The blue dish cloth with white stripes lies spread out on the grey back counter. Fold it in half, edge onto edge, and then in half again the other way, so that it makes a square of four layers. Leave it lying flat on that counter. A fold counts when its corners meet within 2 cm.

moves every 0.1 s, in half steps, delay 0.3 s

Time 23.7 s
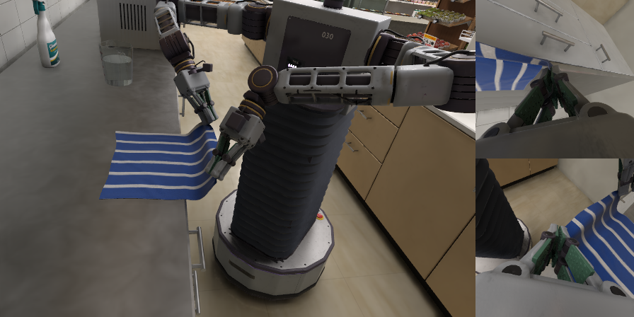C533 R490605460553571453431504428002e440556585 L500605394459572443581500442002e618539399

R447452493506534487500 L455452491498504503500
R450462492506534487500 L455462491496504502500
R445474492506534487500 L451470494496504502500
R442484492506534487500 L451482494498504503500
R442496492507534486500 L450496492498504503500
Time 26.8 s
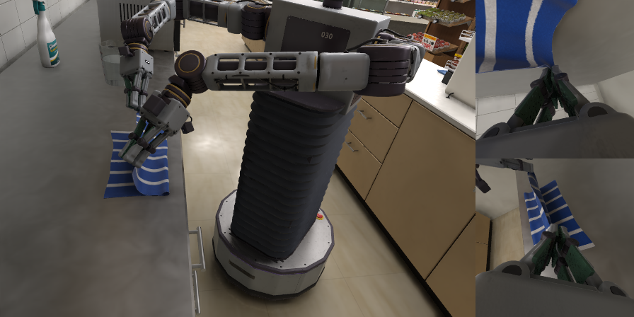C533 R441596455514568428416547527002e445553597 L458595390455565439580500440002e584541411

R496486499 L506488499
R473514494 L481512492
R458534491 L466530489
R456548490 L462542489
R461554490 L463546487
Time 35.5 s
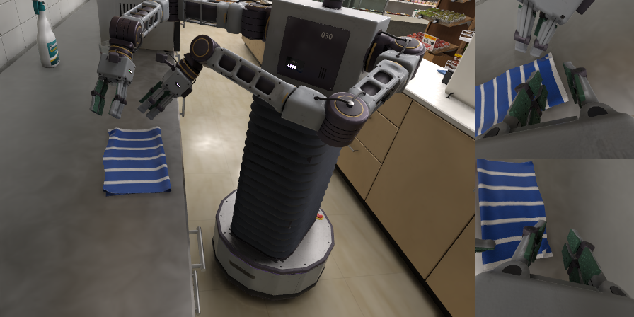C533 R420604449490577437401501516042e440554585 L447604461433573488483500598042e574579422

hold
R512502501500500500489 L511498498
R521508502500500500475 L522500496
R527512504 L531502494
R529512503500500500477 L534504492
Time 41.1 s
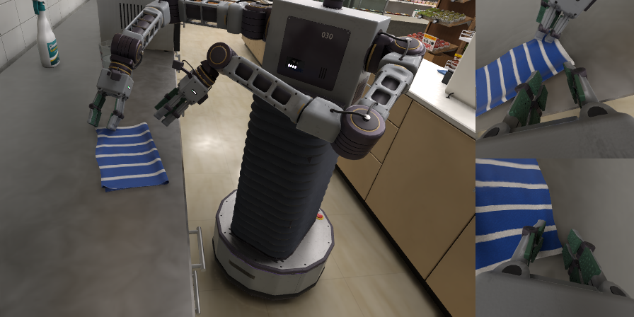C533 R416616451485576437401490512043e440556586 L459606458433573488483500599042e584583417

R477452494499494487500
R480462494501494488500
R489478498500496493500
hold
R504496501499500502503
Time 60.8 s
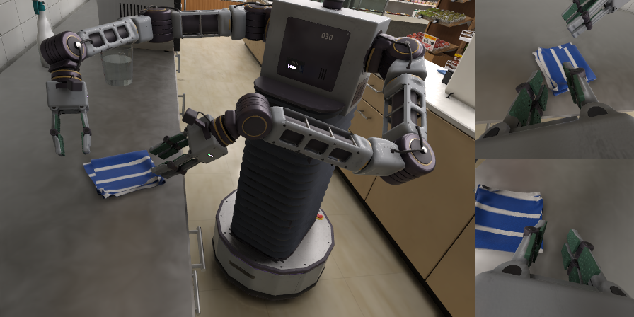C533 R417608403523577440408498462040e439563533 L471604396422563498469464588040e613591407

R506502499501496503500 L504502505470490487500
R506502499499496502500 L502504504472490488500
R504508501499496502500 L501512503478492493500
R504514501 L499522502486496495500
R504518501e505504489 L500528500
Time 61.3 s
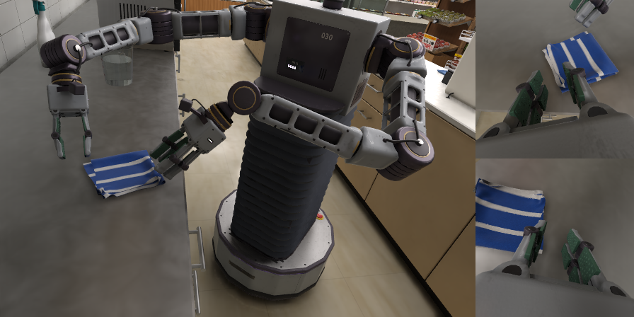C533 R417609403524577441409496458040e439563532 L471606397431568474458493591040e610588407

R503518502 L500528500
R503514502 L503524499
R503514502 L503522502
R502508501 L502512501
R502504501 L502508501
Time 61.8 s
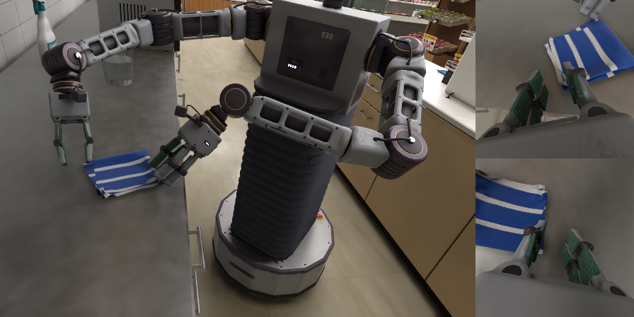C533 R418614402525577441410495457040e439564532 L470612397435567463455505589040e607589408

R503504502 L504504501
hold
L503504499
hold
hold
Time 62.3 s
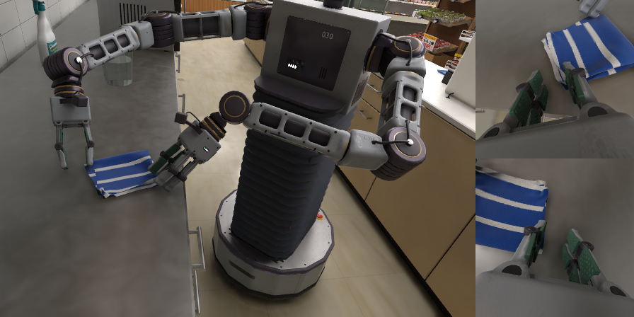C533 R418616403525576440410495457040e440566531 L470616397435566463455505589040e608590409

R502504504
R500504507
R497504512
R495504514
R497504512
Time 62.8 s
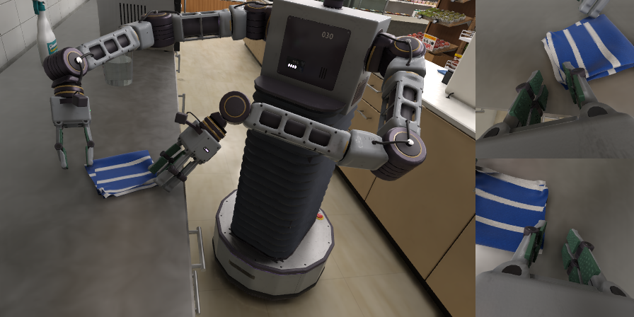C533 R418616403525576440410495457040e440566531 L470616397435566463455505589040e608590409

R499502509
R498498506
R501490503
R502470501
R504452501
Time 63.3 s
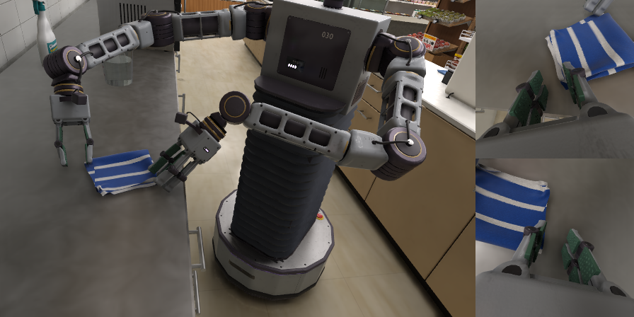C533 R416616405525576440410496457040e439566534 L470616397435566463455505589040e608590409

R504450501
R502462501
R502480501
R503490499
hold
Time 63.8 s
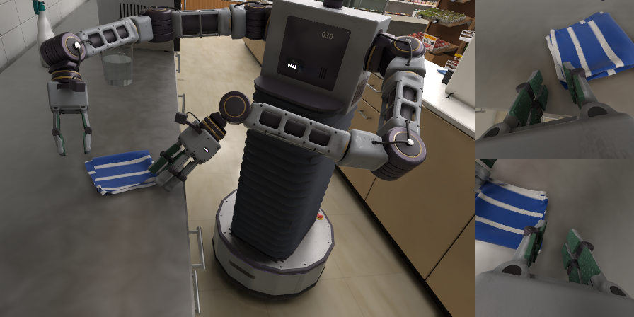C533 R416608405524577441410495457040e438563534 L470616397435566464455505589040e608590409

hold
L503492499
L503480499498500499490
R506500499 L491464499500498500500
R509504494 L478456497501494498478
R513512487 L454464493503488499500
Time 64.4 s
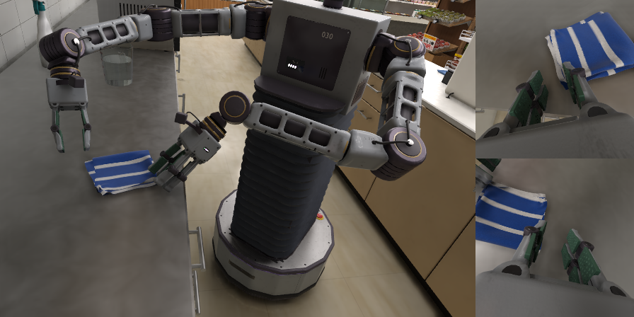C533 R416606405525577441410495457040e438562534 L470615397435567463455505589040e607590409

R513516485 L436480488504484501487
R512518486 L426492484504482501500
R508514491 L427502482504480501492
R508512496 L431506485503482502500e415466539
R507514497 L437508486502484501500e420458540
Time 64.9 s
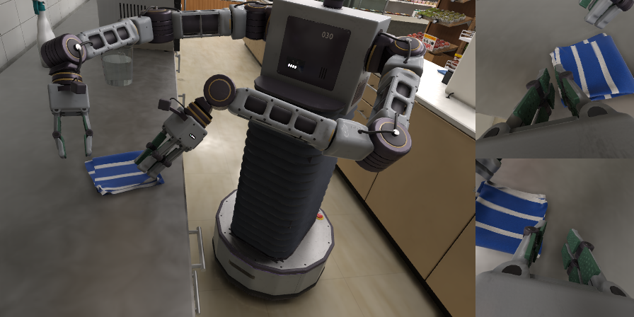C533 R418610402525577441410495457040e439563531 L458608394439568459446503584006e590584413

R507516497 L456508487502488501500e439464533
R506516499 L477514492e465474520
R506510499 L492514494499498502500
R504506501 L499516497
L502516501
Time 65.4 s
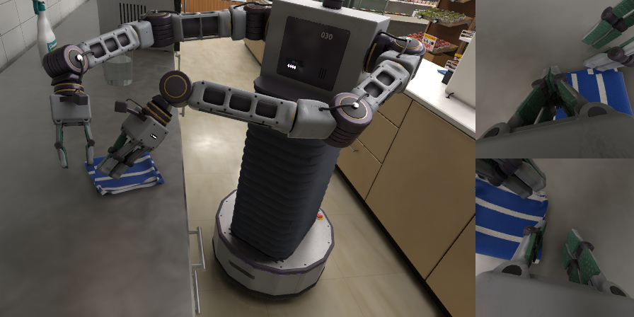C533 R419615401525577441410495457040e440565530 L441611391446570454435501576000e574577421

L503510499
hold
L503498499
R503504502
hold
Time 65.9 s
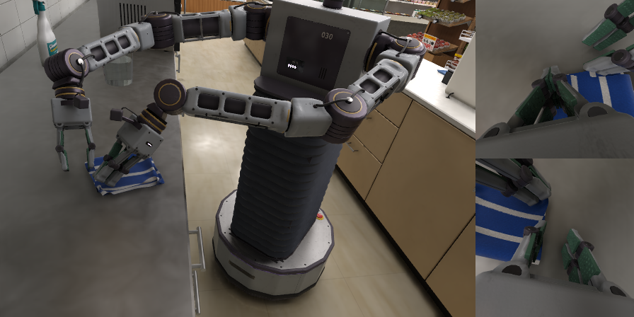C533 R419616401525576440410495457040e440566530 L440615390446570453435500576000e572576423

hold
L502500501
L504502501
L507502500
L509500497
L512500496
L513500495
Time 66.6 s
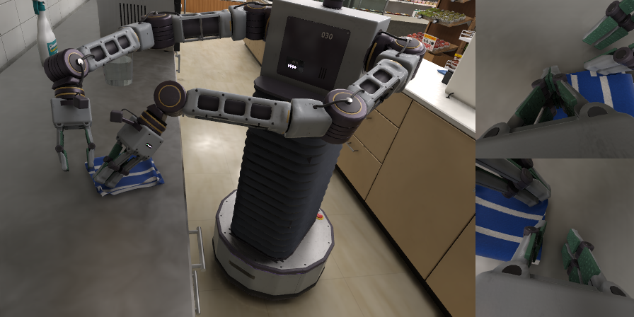C533 R419616401525576440410495457040e440566530 L440616390446569453435500576000e572577423

L512500496
L509498497
L506490499
L502482497
L495482489
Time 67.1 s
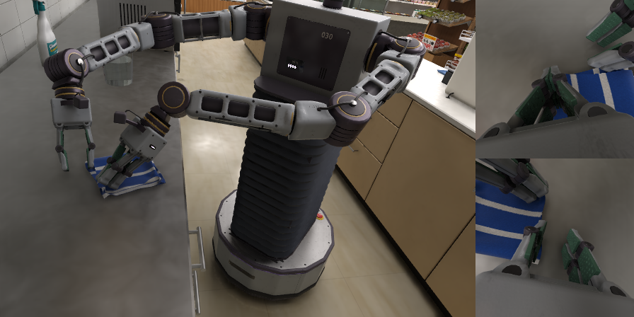C533 R419616401525576440410495457040e440566530 L442616389446569453435500576000e575577421

L489490481
L487496477
L487498477
L491502482
L497506491
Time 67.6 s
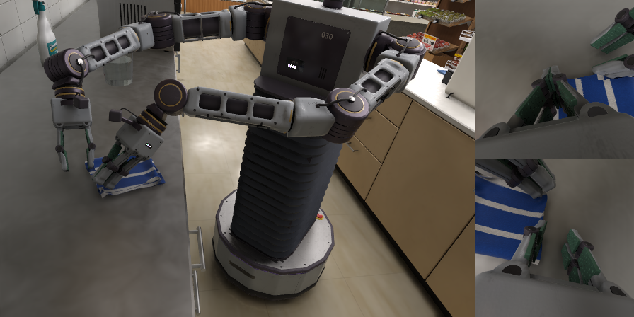C533 R419616401525576440410495457040e440566530 L440614385446570453435500576000e573575422

L501508496
L502506501
R503500502 L503498502
R503494502 L504488501
R503478502 L504474501
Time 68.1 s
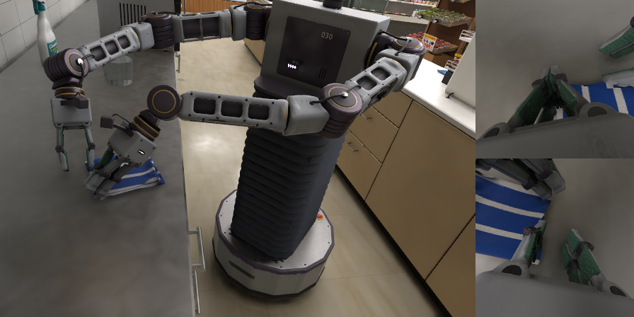C533 R419616401525576440410495457040e440566530 L438616382446570453435500576000e569574425

R502462501 L507460507500500500520
R499460504 L521458529
R497468508 L537466549500500500540
R496472509 L547474563502500501532
R493472510 L548476569502500501528
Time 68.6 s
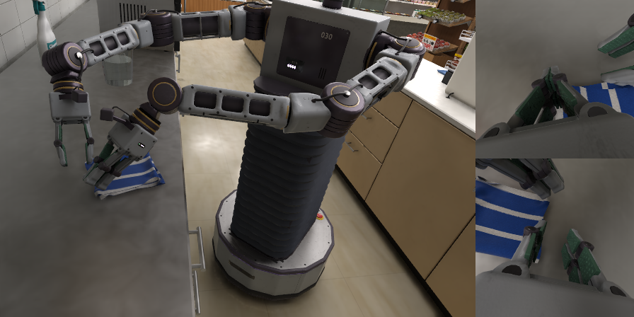C533 R419611401525577441410495457040e440564530 L438610383446570453435501576003e570573424

R492476509 L546480567
R493478507 L542484560
R498486506 L526490537
hold
L503498502
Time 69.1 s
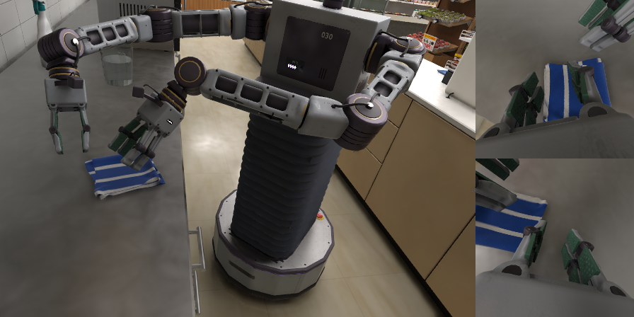C533 R417605403524577441410495457040e439562532 L450604401445569453435500576056e581575415

hold
L503496499
L509496487
L515496471499502502500
L524498444498506503500
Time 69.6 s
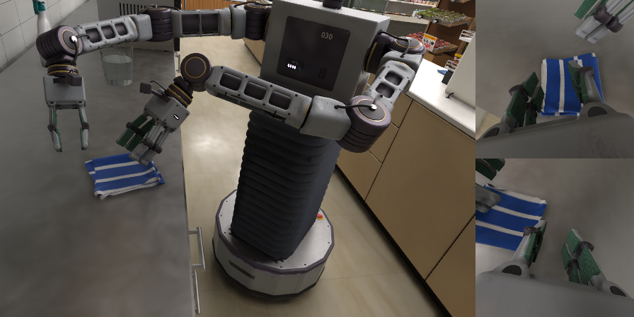C533 R416604403525577441410495457040e439561532 L452603403446570453435500576056e583576414

L531500419498508503500
L535504405498508503500
L532506403498508503500
L526512404498508503500
L522516406498508503500
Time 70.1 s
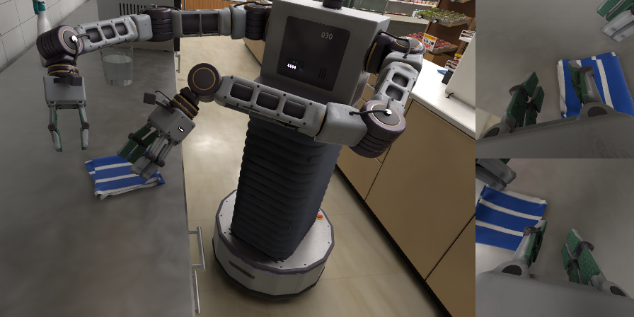C533 R416604403525577441410495457040e439561532 L457604389442568455438500578056e590576410

L520518410498508503500
L517516415498506503500
L515512435498504503500
L511506459
L506502480
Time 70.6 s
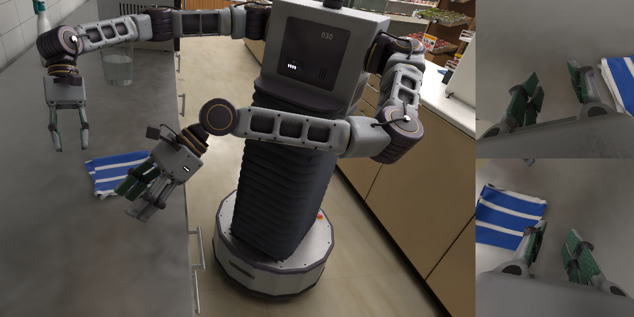C533 R416604403525577441410495457040e439561532 L463608363437566458444500583056e598577407

hold
hold
hold
hold
R503486499500500500512 L498490521
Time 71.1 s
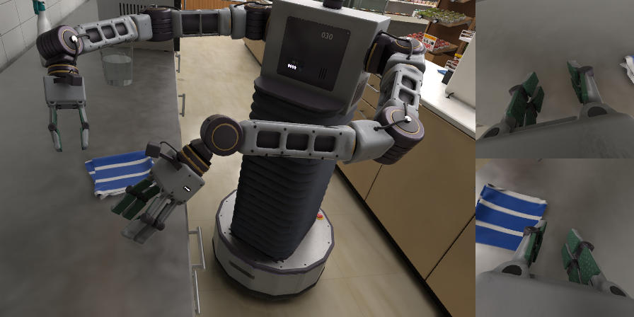C533 R416604403525577441410495457040e439561532 L464610354436564458445500584056e599577406

R503476499500500500528 L491482542501498498500
R503464502 L481472564501496498500
R502456504499500502517 L473468583501494498500
R502454504e501482491 L470476591502494497500
R502458504500500500509e502482489 L467486589502496497500
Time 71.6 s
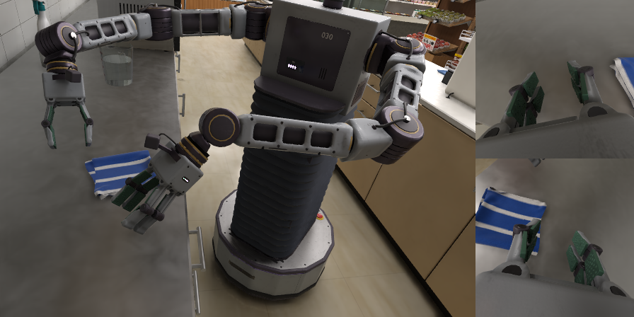C533 R416600403525577441410495457068e439560532 L461607362437565458444500583056e597576407

R499460504e502484487 L462494588501496498500
R498462506500500500506 L461502587501496498500
R500464507 L463508584501496498500
R501468506 L467512574501496498500
R502478504 L477522555
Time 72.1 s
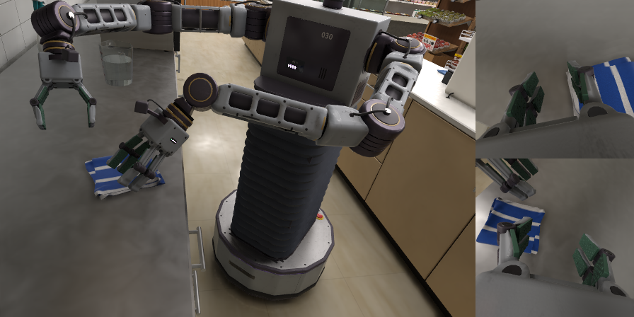C533 R415590404524576440410495457090e438555533 L451605387441567456440500580056e586576412

R503488502 L488534533
L497534515
L501528506
L502520504
L503514502500500500500
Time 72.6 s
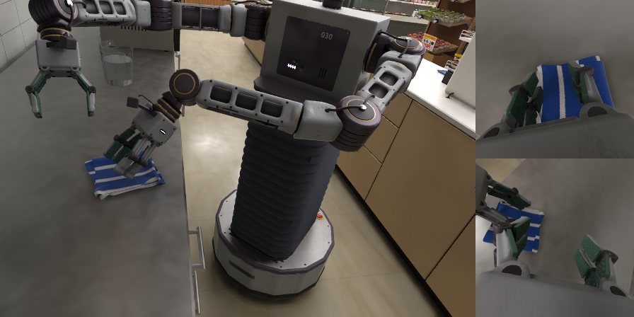C533 R415585405524576440410495457090e438554533 L445613400442568455439500579056e579579418

L504508498
L503506488
L506506466
L509506441
L510506425
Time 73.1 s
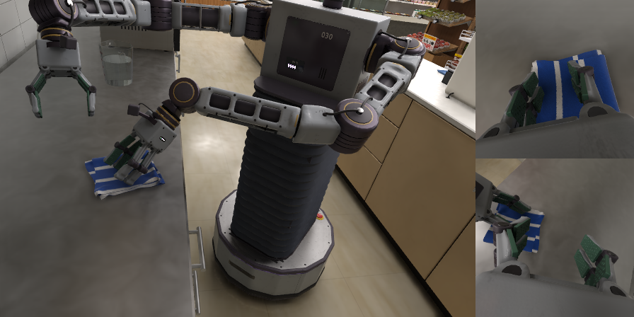C533 R415585405524576440410495457090e438554533 L445616400442568455439500579056e579580418

L510506417
L512506414
L512506414
L512506414
L513506417
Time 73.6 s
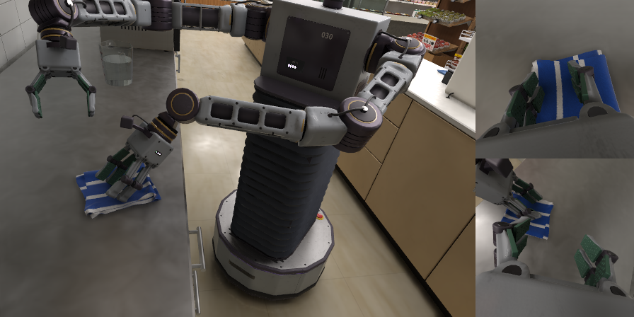C533 R415585405524576440410495457090e438554533 L446616383442568455439500579056e580578417

L513506420
L512506426
L510506446
L510506468
L508498484
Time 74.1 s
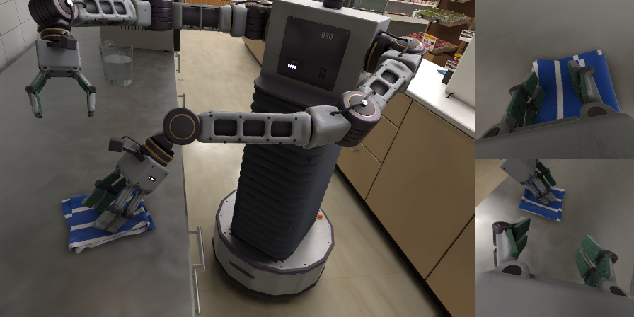C533 R415585405524576440410495457090e438554533 L447616359442568455439500579056e577574418

L507486493
L510466500
L518448505
L536450507
L554460510
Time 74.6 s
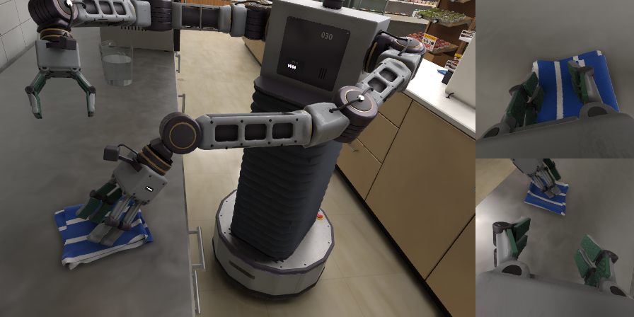C533 R415586405524576440410495457090e438554533 L448615354442568455439500579056e576573419

L557468512
L548476511
L533484508
L517492504
hold
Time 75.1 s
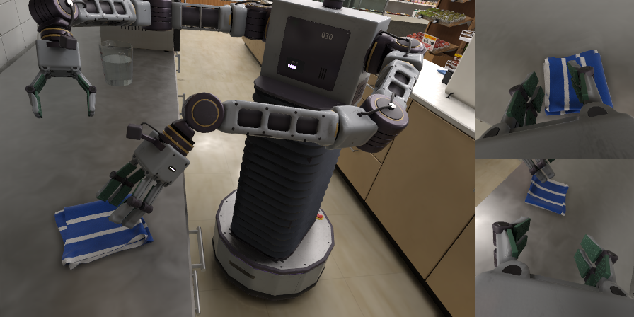C533 R415585405524576440410495457090e438554533 L459604357442568455439500579056e589572410

hold
hold
hold
hold
R504494501
hold
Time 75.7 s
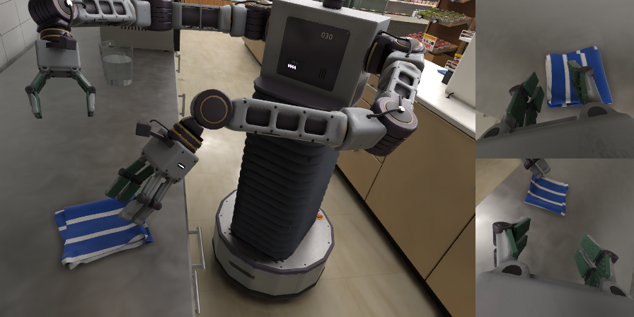C533 R415586405524576440410495457090e438554533 L462603358442568455439500579056e593572407

hold
R503496502
hold
L504498501500500500485
L507506493500504500500
L513516485500508500472
L520526477500512500500
L520530477500514500500
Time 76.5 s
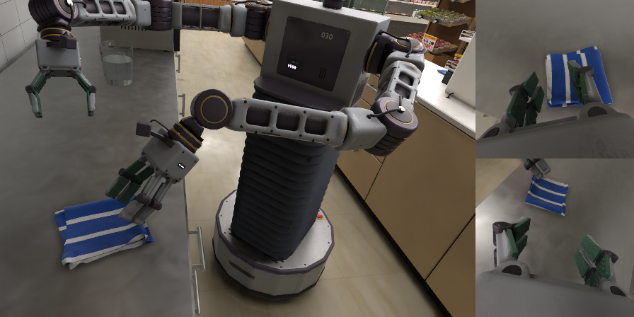C533 R415585405524576440410495457090e438554533 L462603357442568455439500579048e594573407

L516528484500510500500
L509524494
L504516501
L503512502
hold
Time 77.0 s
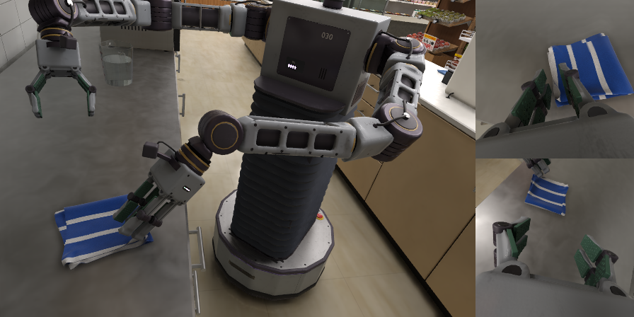C533 R415585405524576440410495457090e438554533 L465610352439569461447500585026e597575407

hold
hold
L502496501500500500488
hold
hold
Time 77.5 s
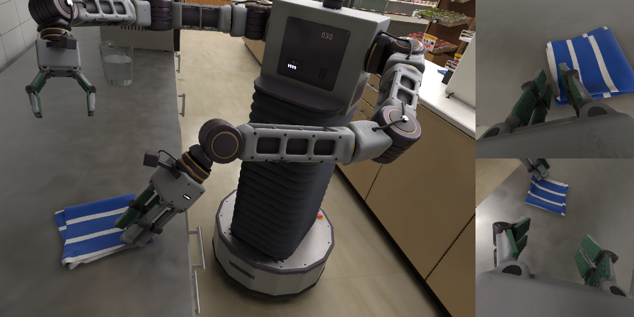C533 R415585405524576440410495457090e438554533 L465614352439569461447500585026e597577407

hold
L504498501501500503493
hold
L504496501500500500500
L503494502500500500497
